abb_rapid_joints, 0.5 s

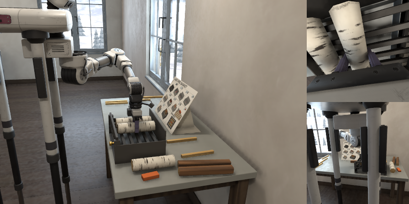R joints -54 98 108 140 98 72 -86, 535 -71 862, 0 0 -100, -1 -100 0, 52. Torso joints 677. Base. Camera 313 -1269 1424, 24 92 -32, 97 -25 2
MoveAbsJ [-53.5,98.3,107.6,140.1,98.3,72.4,-86.2], vmax, fine, tool0;
g_MoveTo 51.7;
Set_torso [677.1];
Set_base [0.0,0.0,0.0];

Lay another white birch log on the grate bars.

MoveAbsJ [-53.4,97.9,108.4,139.9,99.2,72.1,-86.6], vmax, fine, tool0;
g_MoveTo 63.7;
Set_base [-0.1,0.2,0.0];
